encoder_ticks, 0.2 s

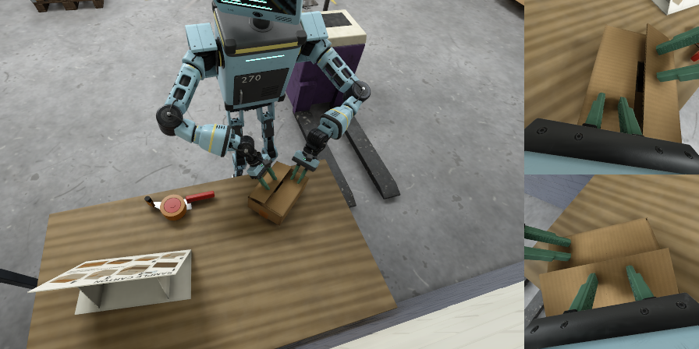R joints 90 39 -96 103 48 -44 41, 542 -88 135, 50 40 -77, 63 -78 0, 50. L joints 82 32 -87 94 58 -42 17, 548 35 120, 41 -52 -75, -79 -62 0, 24. Torso joints 485. Base. Camera 1065 -351 1115, -49 21 -84, 30 95 5
3067,2486,954,3225,2596,1543,2520,50,2976,2408,1059,3120,2705,1566,2245,24,485,0,0,2048

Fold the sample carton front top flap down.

3050,2470,941,3192,2583,1571,2519,50,2972,2401,1053,3105,2710,1567,2239,24,485,0,0,2048
